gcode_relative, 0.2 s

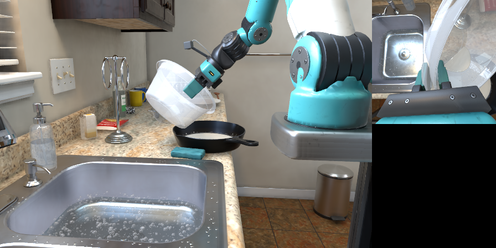R 506 -455 379, 70 1 -71, 11 -99 9, 18. Camera 426 447 501, 10 -96 -24, -99 -10 0

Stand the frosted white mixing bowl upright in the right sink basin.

G91 G1 X9.6 Y25.2 Z-1.6 A-5.4 B5.2 C1.6 S0.0
